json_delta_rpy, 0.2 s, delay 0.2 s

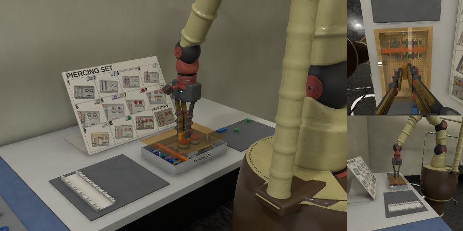R 497 44 84, 0 0 -100, 99 14 0, 13. Base. Camera -428 726 605, 77 -52 -37, -56 -83 2

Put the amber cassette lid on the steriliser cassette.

{"arm": {"position": {"x": 0.6, "y": -1.7, "z": -0.2}, "grip": 0.00}}
